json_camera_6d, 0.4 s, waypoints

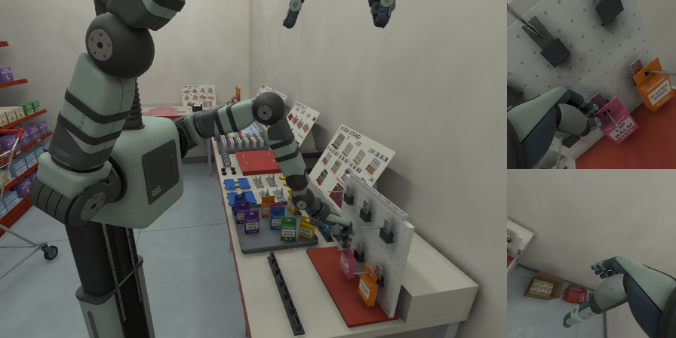R 90 -170 334, 0 93 38, 96 11 -26, 81, tips 13 -10 103, 18 89 104, 3 89 105, -11 90 102. L 290 236 932, 24 96 16, -97 25 -5, 0, tips 13 -33 104, 20 -44 105, 5 -43 105, -9 -35 49. Base. Camera 1523, 0 -93 -38
{"right": {"position": [0.090, -0.170, 0.334], "rotation": [0.281, -0.363, 0.888, 0.960, 0.105, -0.260], "gripper": 0.081, "thumb": [0.013, -0.010, 0.103], "index": [0.018, 0.089, 0.104], "middle": [0.003, 0.089, 0.105], "ring": [-0.011, 0.090, 0.102]}, "left": {"position": [0.290, 0.236, 0.932], "rotation": [0.091, 0.139, -0.986, -0.966, 0.253, -0.053], "gripper": 0.000, "thumb": [0.013, -0.033, 0.104], "index": [0.020, -0.044, 0.105], "middle": [0.005, -0.043, 0.105], "ring": [-0.009, -0.035, 0.049]}, "base": [0.000, 0.000, 0.000]}

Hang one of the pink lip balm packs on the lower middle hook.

{"right": {"position": [0.090, -0.171, 0.334], "rotation": [0.281, -0.362, 0.889, 0.960, 0.105, -0.260], "gripper": 0.081, "thumb": [0.013, -0.010, 0.103], "index": [0.018, 0.089, 0.104], "middle": [0.003, 0.089, 0.105], "ring": [-0.011, 0.090, 0.102]}, "left": {"position": [0.303, 0.239, 0.936], "rotation": [0.091, 0.138, -0.986, -0.966, 0.254, -0.053], "gripper": 0.000, "thumb": [0.013, -0.038, 0.102], "index": [0.019, -0.041, 0.104], "middle": [0.005, -0.041, 0.104], "ring": [-0.009, -0.035, 0.049]}, "base": [0.000, 0.000, 0.000]}
